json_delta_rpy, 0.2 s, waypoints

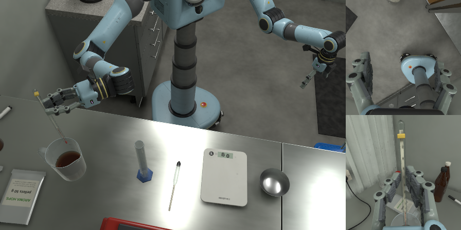R 379 -767 393, -12 -99 0, -99 12 0, 11. L 614 241 78, 0 0 -100, 0 -100 0, 104. Camera 999 -750 1120, -46 31 -83, 56 83 0

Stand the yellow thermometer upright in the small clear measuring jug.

{"right": {"position": {"x": 0.5, "y": -0.2, "z": -12.6}, "grip": 0.00}, "left": {"position": {"x": 0.0, "y": -0.1, "z": 0.0}}}
